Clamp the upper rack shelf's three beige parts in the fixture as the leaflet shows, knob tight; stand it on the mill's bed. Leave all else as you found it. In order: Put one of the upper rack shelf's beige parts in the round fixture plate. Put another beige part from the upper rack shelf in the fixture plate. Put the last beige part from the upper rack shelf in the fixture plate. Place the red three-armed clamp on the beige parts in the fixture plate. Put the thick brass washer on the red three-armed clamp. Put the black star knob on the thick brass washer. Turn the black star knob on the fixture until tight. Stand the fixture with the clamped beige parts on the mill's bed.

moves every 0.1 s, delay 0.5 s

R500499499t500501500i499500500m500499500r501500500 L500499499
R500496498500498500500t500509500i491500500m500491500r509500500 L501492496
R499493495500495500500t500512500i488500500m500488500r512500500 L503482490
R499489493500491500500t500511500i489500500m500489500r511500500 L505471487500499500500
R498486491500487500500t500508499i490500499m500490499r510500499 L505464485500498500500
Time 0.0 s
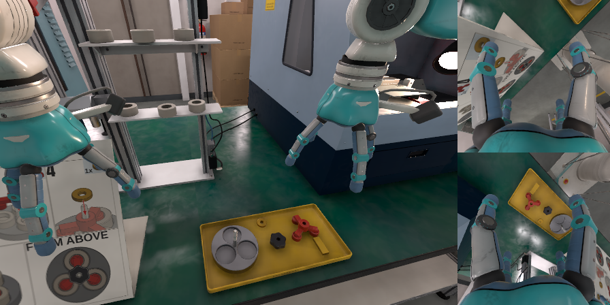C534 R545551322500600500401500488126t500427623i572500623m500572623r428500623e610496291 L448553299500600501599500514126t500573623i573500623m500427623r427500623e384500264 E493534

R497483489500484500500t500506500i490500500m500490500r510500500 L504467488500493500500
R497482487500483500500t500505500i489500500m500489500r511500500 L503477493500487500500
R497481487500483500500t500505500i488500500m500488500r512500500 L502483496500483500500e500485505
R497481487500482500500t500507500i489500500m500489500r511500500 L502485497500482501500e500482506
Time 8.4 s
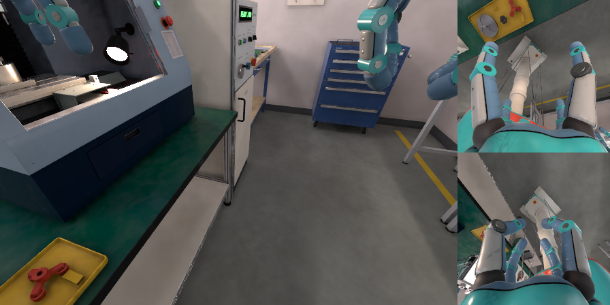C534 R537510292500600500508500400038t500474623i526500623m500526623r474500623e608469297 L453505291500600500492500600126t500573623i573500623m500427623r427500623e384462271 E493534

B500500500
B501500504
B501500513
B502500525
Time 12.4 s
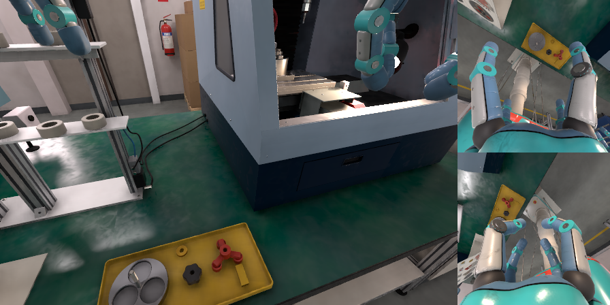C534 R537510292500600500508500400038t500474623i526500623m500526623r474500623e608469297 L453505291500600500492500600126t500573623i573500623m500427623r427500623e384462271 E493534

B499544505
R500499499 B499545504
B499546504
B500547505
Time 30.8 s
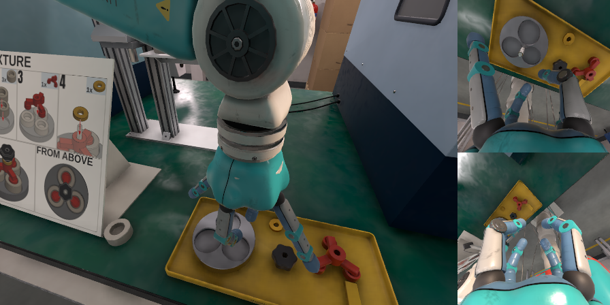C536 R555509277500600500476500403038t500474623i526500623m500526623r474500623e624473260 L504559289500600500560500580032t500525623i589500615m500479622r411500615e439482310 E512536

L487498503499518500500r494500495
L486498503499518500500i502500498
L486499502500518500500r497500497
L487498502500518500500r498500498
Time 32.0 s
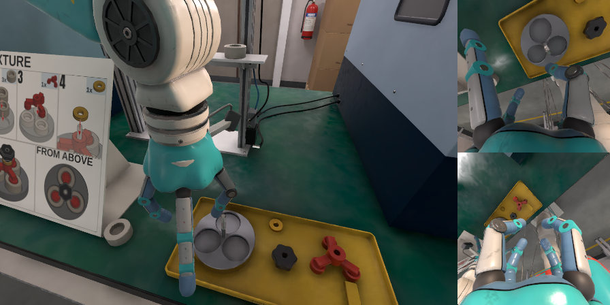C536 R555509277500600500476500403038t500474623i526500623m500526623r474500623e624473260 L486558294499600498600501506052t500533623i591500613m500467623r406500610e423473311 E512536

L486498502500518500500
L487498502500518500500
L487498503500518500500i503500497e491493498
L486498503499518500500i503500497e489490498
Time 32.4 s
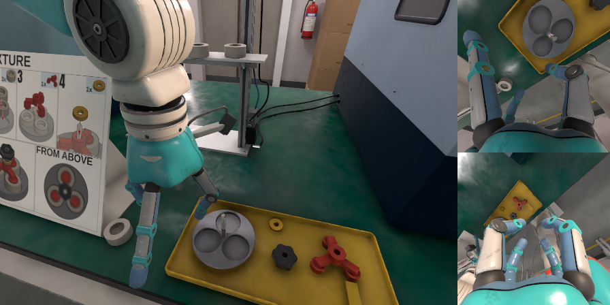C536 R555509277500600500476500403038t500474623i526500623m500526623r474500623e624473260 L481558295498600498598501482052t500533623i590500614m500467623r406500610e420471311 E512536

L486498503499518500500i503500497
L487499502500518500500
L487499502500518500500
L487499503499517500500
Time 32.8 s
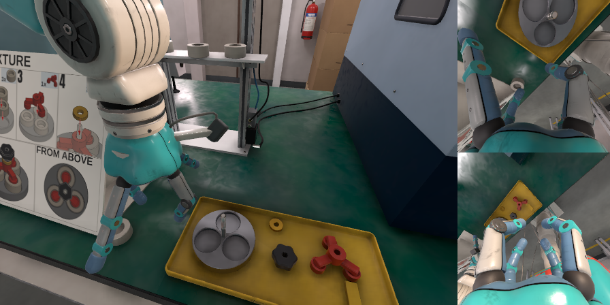C536 R555509277500600500476500403038t500474623i526500623m500526623r474500623e624473260 L474558296498600499588501453052t500533623i593500611m500467623r406500610e414468310 E512536

L488500503499518500500
L488501503500518500500
L489502502500518500500
L489504502500518500500
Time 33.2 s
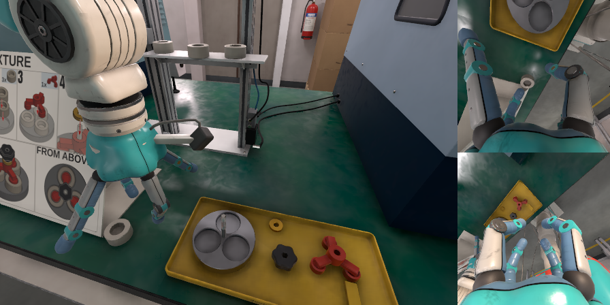C536 R555509277500600500476500403038t500474623i526500623m500526623r474500623e624473260 L469558298497600499574501433052t500533623i593500612m500467623r406500610e410466309 E512536

L488509503499518500500e497498499
L487513503499517501500e497503500
L488515504500516501500e498507500
L490516503500515500500e501507500
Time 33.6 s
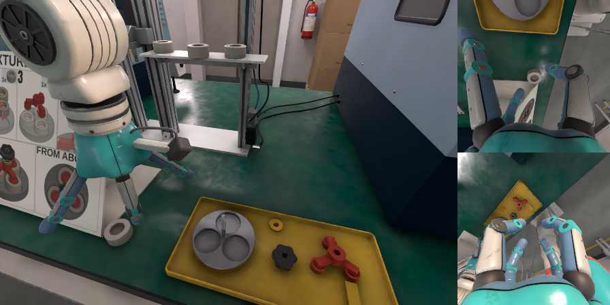C536 R555509277500600500476500403038t500474623i526500623m500526623r474500623e624473260 L463559299497600499553501415052t500533623i593500611m500467623r406500610e406465308 E512536

L494512502500511500500e502505501
Re500500500 L496507501500507501500e501505500
L498503500500504500500
L499501500
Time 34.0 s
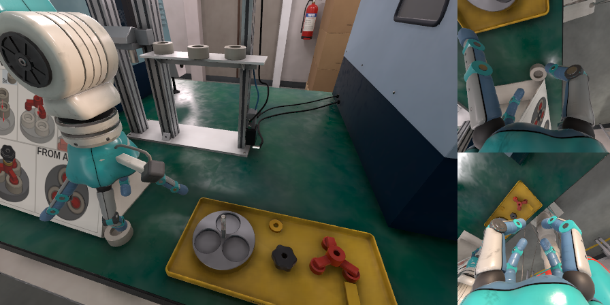C536 R555509277500600500476500403038t500474623i526500623m500526623r474500623e624473260 L457566301495600499526500403052t500533623i593500611m500467623r406500610e404466307 E512536

hold
hold
hold
hold
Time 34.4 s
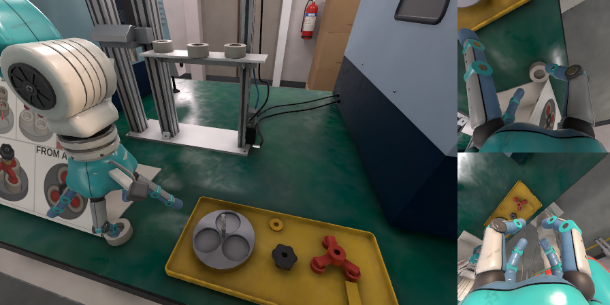C536 R555509277500600500476500403038t500474623i526500623m500526623r474500623e623473260 L455570302495600499513500401052t500533623i593500611m500467623r406500610e404468307 E512536

L497506498
L494515497500499500500
L493515497
L494511498
L494509498
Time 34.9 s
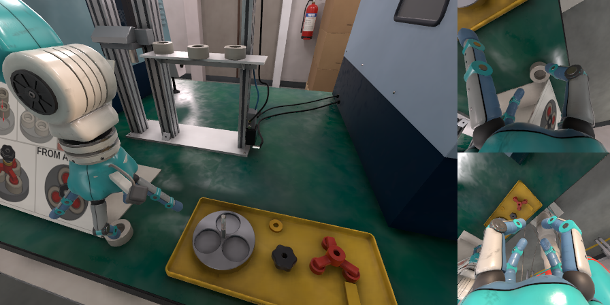C536 R555509277500600500476500403038t500474623i526500623m500526623r474500623e623473260 L455571302495600499513500401052t500533623i593500611m500467623r406500610e404469307 E512536

L495507498
L497504499501499500500
hold
L500498499500500500500
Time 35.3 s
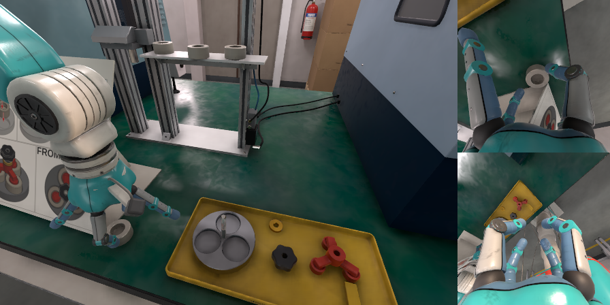C536 R555509277500600500476500403038t500474623i526500623m500526623r474500623e624473260 L453576301495600499514500401052t500533623i593500611m500467623r406500610e403472307 E512536

hold
hold
hold
hold
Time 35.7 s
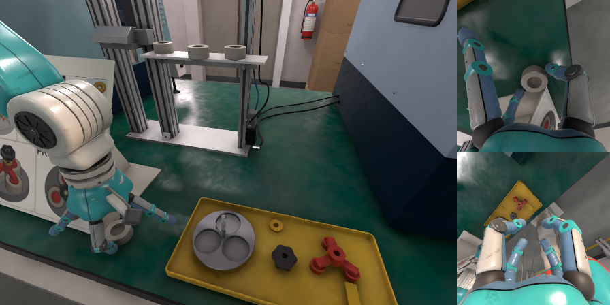C536 R555509277500600500476500403038t500474623i526500623m500526623r474500623e624473260 L451580301495600499515500401052t500533623i593500611m500467623r406500610e403475306 E512536

L500498500
hold
L500498500
L500498500
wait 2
Lt500495500m500505500r498500498
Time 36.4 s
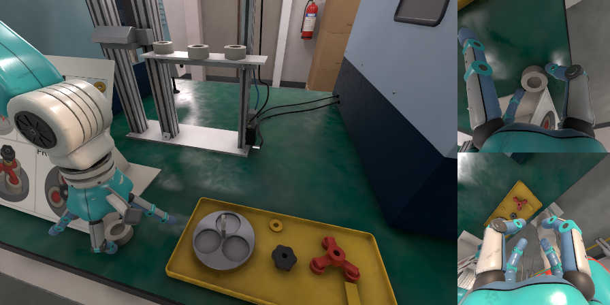C536 R555509277500600500476500403038t500474623i526500623m500526623r474500623e623473260 L451580301495600499514500401052t500533623i593500611m500467623r406500610e402475306 E512536

L500498499
Lt500495500m500505500
Lt500495500m500505500
Lt500495500m500505500
Lt500494500m500505500
Lt500493497m500510496r498500498
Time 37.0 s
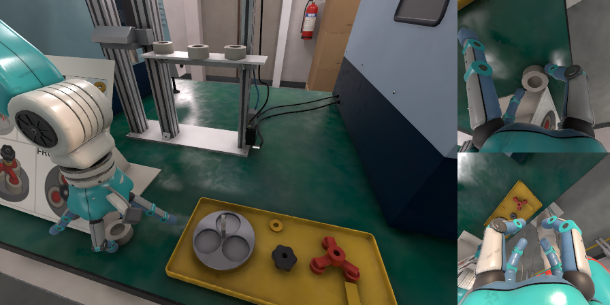C536 R555509277500600500476500403038t500474623i526500623m500526623r474500623e623473260 L451579301495600499514500401048t500530623i593500611m500469623r406500610e402475306 E512536

L500498500t500481490i501500499m500527486r501500500
Lt500471482i498500501m500540472r503500502
Lt500469480i496500503m500542469r504500503
L500498499i495500503m500542468r504500503
L500497499i497500502r502500502
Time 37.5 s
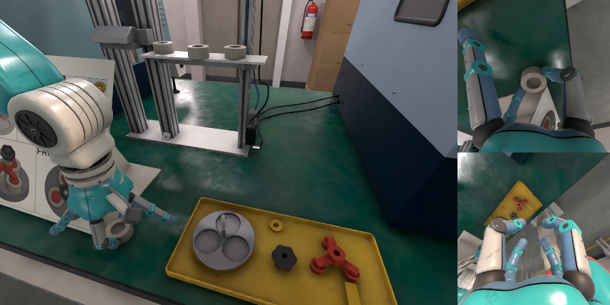C536 R555509277500600500476500403038t500474623i526500623m500526623r474500623e623473260 L451579301495600499514500401038t500525624i593500611m500473624r406500611e402475306 E512536

L502494499r501500501
L505488500i501500499
L510482500
L514476500500499500500
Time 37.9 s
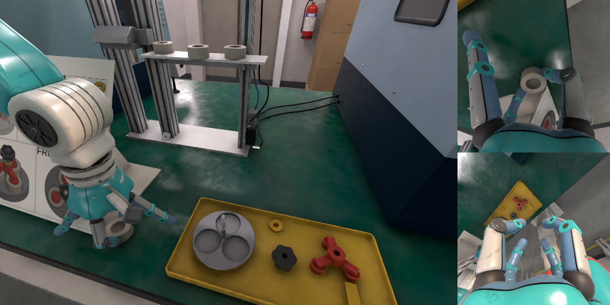C536 R555509277500600500476500403038t500474623i526500623m500526623r474500623e623473260 L451579301495600499514500401035t500523622i588500616m500475622r412500616e403475306 E512536

L517475498500495500500
L517478495500489501500
Re500499500 L516480493500484501500e511491503
L517479492500482500500
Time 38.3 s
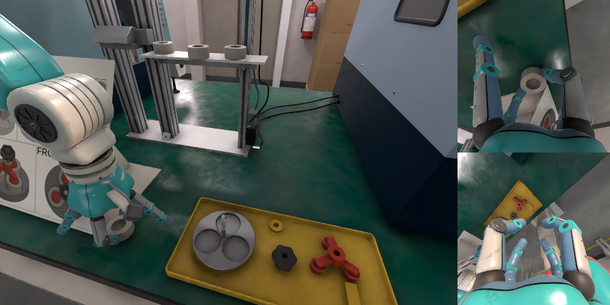C536 R555509277500600500476500403038t500474623i526500623m500526623r474500623e624473260 L452577301495600499515500401035t500523622i583500619m500475622r414500617e403474306 E512536

L519480492500481500500
L519483492500481500500
L520486492500481500500
L522489492500481500500
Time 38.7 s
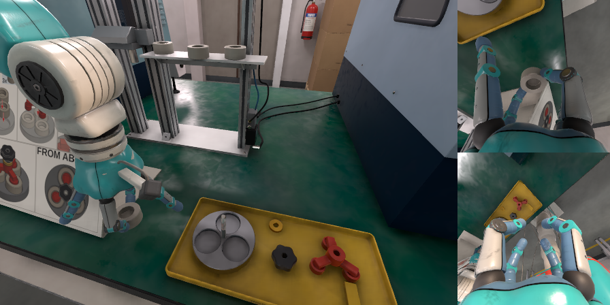C536 R555509277500600500476500403038t500474623i526500623m500526623r474500623e624473260 L460567300495600499526500403035t500523622i581500620m500475622r414500617e407468308 E512536

L524492493500481500500
L526495494500481500500
L526497494500481500500
L526498494501482500500
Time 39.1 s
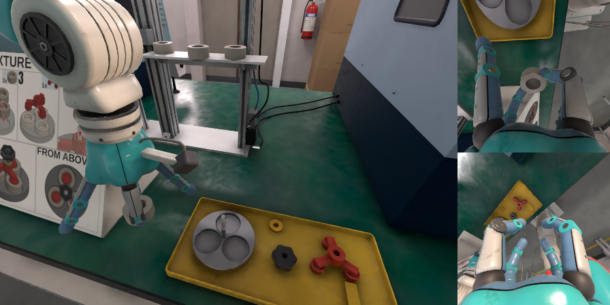C536 R555509277500600500476500403038t500474623i526500623m500526623r474500623e624473260 L468559297496600497553500415035t500523622i581500620m500475622r414500617e412466309 E512536

L527499494501482500500
L527499493500481500500e525506501
L526499493500481500500e525505500
L527498494500481500500
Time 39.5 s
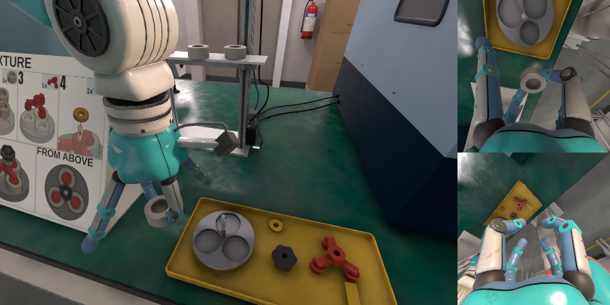C536 R555509277500600500476500403038t500474623i526500623m500526623r474500623e624473260 L478557294496600496573500431035t500523622i581500620m500475622r414500617e419468311 E512536

L527498495500481500500
L526500494500481500500
L523504494501484499500
L518509496501487499500
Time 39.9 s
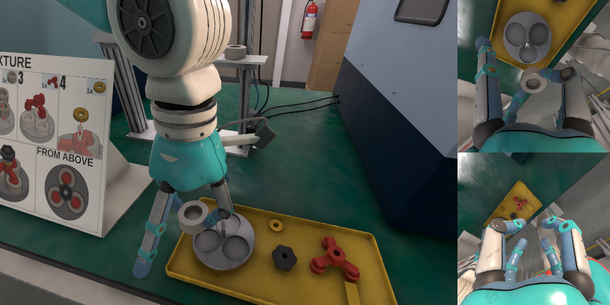C536 R555509277500600500476500403038t500474623i526500623m500526623r474500623e624473260 L490557292497600495589500454035t500523622i581500620m500475622r414500617e429471312 E512536

L511514497500492500500
L505518498500497500500
L502515499
L501507499
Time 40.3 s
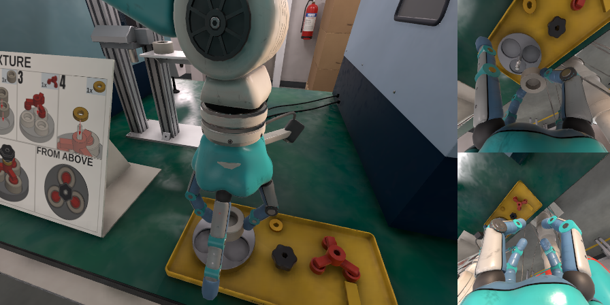C536 R555509277500600500476500403038t500474623i526500623m500526623r474500623e623473260 L503558290499600495599500485035t500523622i581500620m500475622r414500617e441475311 E512536

L500500499500500500500
hold
L499498500
hold
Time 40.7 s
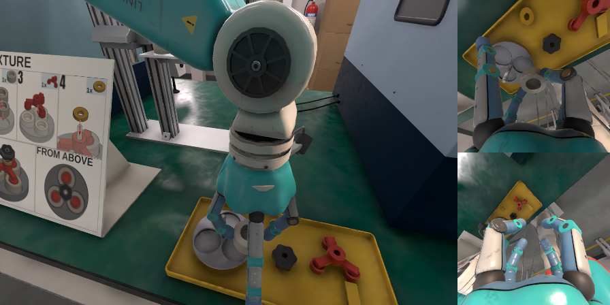C536 R555509277500600500476500403038t500474623i526500623m500526623r474500623e624473260 L507565289500600495600500495035t500523622i581500620m500475622r414500617e445481309 E512536

hold
hold
L493505505
L488512510501500501500
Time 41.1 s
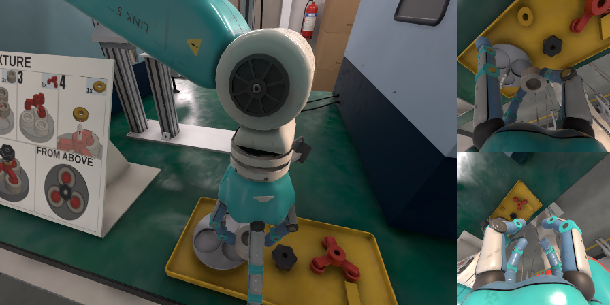C536 R555509277500600500476500403038t500474623i526500623m500526623r474500623e624473260 L508566289500600495600500495035t500523622i581500620m500475622r414500617e445481309 E512536

L489514509
L494512505501500500500
L497510502
L499508500
L500506500
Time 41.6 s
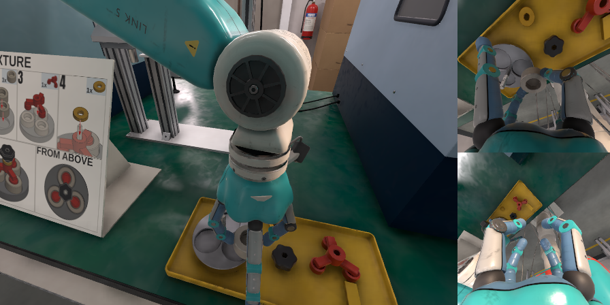C536 R555509277500600500476500403038t500474623i526500623m500526623r474500623e623473260 L506567290500600495600500495035t500523622i581500620m500475622r414500617e444482310 E512536

L500505499
L500503499
hold
Lt500471482i503500498m500543468r501500501
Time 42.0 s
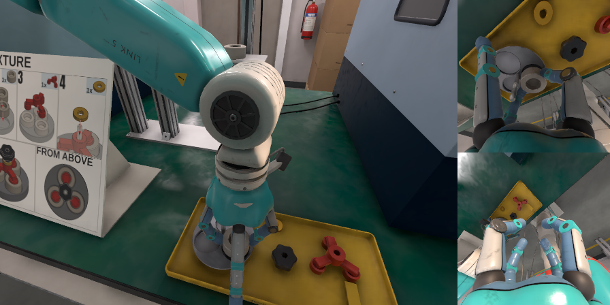C536 R555509277500600500476500403038t500474623i526500623m500526623r474500623e623473260 L503574293499600496600501495035t500523622i581500620m500475622r414500617e442485309 E512536

hold
Lt500478488m500535479
Lt500492497i501500499m500514495r499500500
L500496500t500501500m500499500
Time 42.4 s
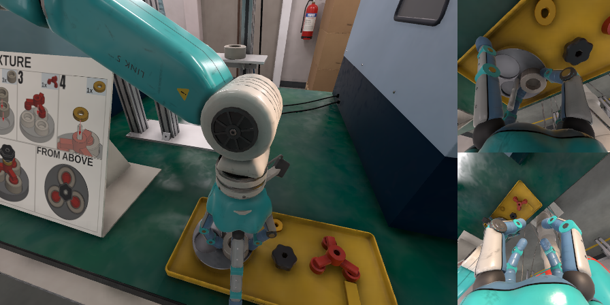C536 R555509277500600500476500403038t500474623i526500623m500526623r474500623e624473260 L503576293499600496600501495035t500522622i581500620m500474622r414500617e442487309 E512536

L500486500t500502500i501500500m500498500
L500476500t500503500m500497500
L499470500500498500500t500503500m500497500
L498470502500495500500t500507500i508500494m500495500r495500497
L498472505500489499500i508500494m500496500r490500493
L498474507500484499500i509500494r492500494e490482503
L498474507499482499500i510500493
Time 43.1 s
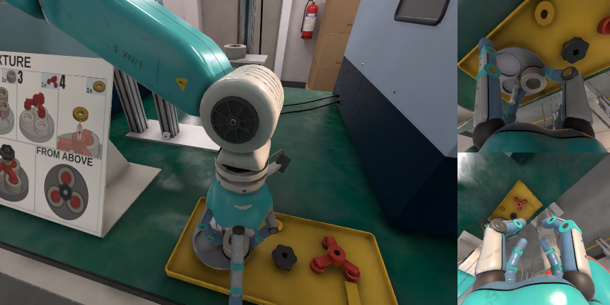C536 R555509277500600500476500403038t500474623i526500623m500526623r474500623e624473260 L503571293499600496600501495041t500526622i580500621m500471623r416500618e441483310 E512536

L498474508499482499500t500501501i508500494r497500497
L497474509500482499500r497500497
L497475508500482499500i503500497r497500497
L497475508499482499500r495500495
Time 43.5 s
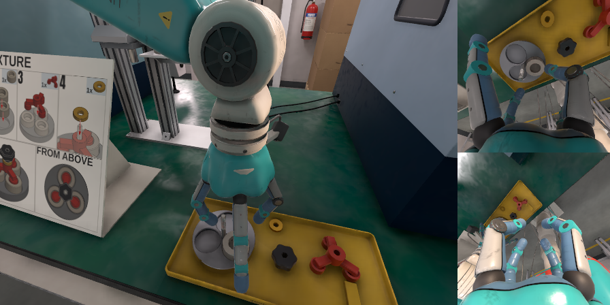C536 R555509277500600500476500403038t500474623i526500623m500526623r474500623e624473260 L502559295501600496599499511052t500532623i588500615m500467623r410500614e438476311 E512536

L497474508499481499500
L497474508500481499500i503500497
L497475508500482499500i503500497
L497475508500482499500
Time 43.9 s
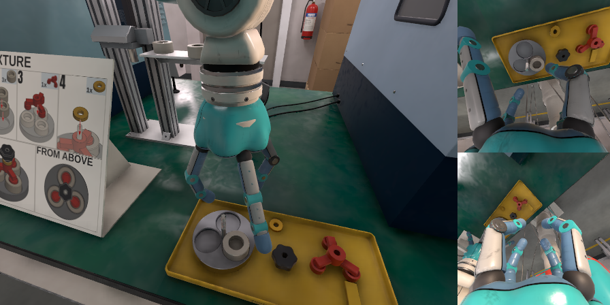C536 R555509277500600500476500403038t500474623i526500623m500526623r474500623e624473260 L501549299504600496593497538053t500533623i595500610m500467623r409500613e432469312 E512536

L497475508500482499500
L498474508499482499500
L497474509499482499500
L497474508500482499500
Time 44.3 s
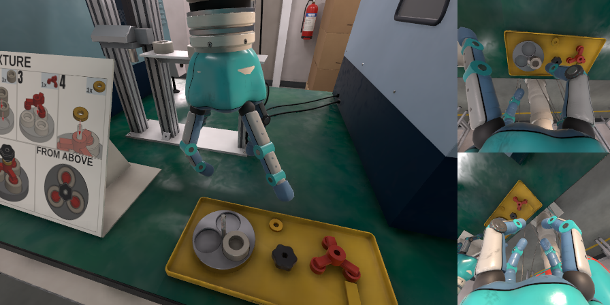C536 R555509277500600500476500403038t500474623i526500623m500526623r474500623e624473260 L500539302507600497580496560053t500533623i594500611m500467623r408500612e429465312 E512536

L497475508500482499500
L498475508500482499500
L498474508500482499500
L497474508499482499500
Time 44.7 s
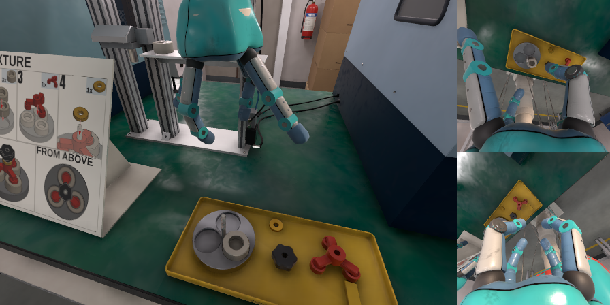C536 R555509277500600500476500403038t500474623i526500623m500526623r474500623e624473260 L499529306510600498560496580053t500533623i594500611m500467623r408500612e424459311 E512536

L497474508499482499500
L497475508500482499500e496484495
L498475508500481499500e495482494
L498475507500481499500
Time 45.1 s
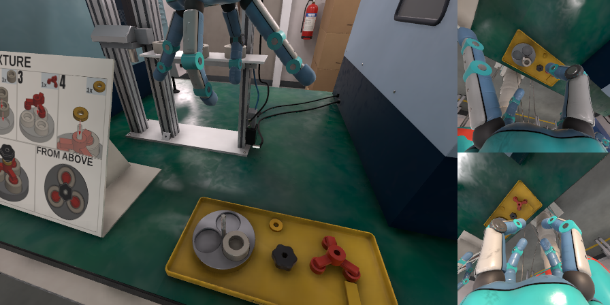C536 R555509277500600500476500403038t500474623i526500623m500526623r474500623e624473260 L498518310512599501536495593053t500533623i594500611m500467623r408500612e421453309 E512536

L497475508500482499500
L497474508499482499500
L497474508499482499500
L498475508500482499500
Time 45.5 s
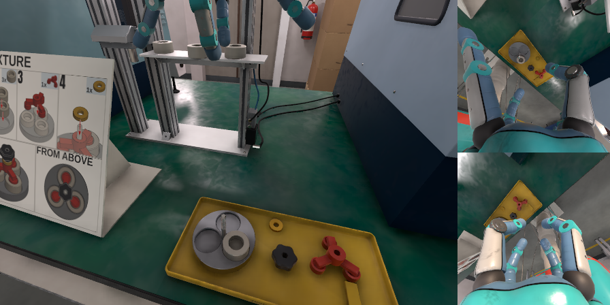C536 R555509277500600500476500403038t500474623i526500623m500526623r474500623e624473260 L497508315513599504508495600053t500533623i594500611m500467623r408500612e418447307 E512536

L498475508500482499500
L498476508500482499500
L498477508500482499500
L498479508500482499500
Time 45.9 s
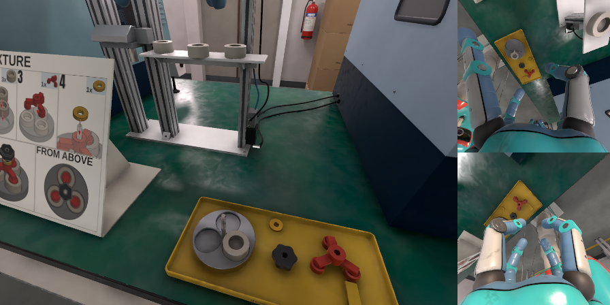C536 R555509277500600500476500403038t500474623i526500623m500526623r474500623e624473260 L496496319514599507477497597053t500533623i594500611m500467623r408500612e417439305 E512536

L498480508500482499500
L498481509499482499500
L499483510499481499500
L499482512500482499500
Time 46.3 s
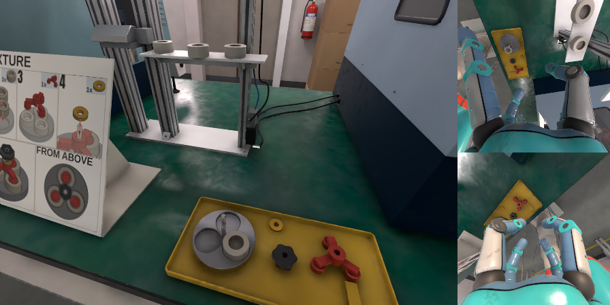C536 R555509277500600500476500403038t500474623i526500623m500526623r474500623e624473260 L495487322513599510454497589053t500533623i594500611m500467623r408500612e417435303 E512536

L499480516501482499500
L499482520501482499500
L500485522501482500500
L501490523501482500500
